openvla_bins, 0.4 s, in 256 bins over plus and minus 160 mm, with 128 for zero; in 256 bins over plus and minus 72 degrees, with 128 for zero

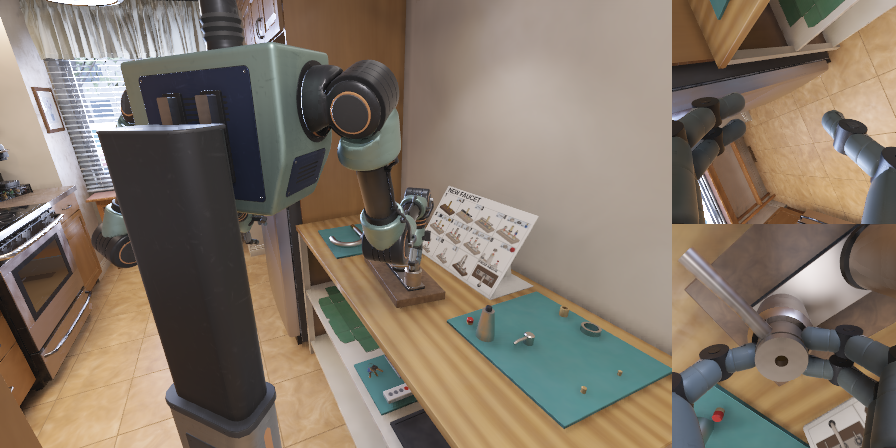R 257 142 1069, 4 93 37, 34 -37 87, 26, tips 0 -25 130, 12 19 130, -12 18 131. L -291 30 1222, 21 41 89, -19 91 -37, 60, tips 0 39 145, 12 -38 147, -12 -38 146. Base. Camera 1498, -5 -93 -37

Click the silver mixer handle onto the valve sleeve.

128 128 128 128 128 128 68 128 115 133 128 140 132 128 141 132 128 128 128 128 128 128 122 128 128 128 128 128 128 128 128 128 128 128 128
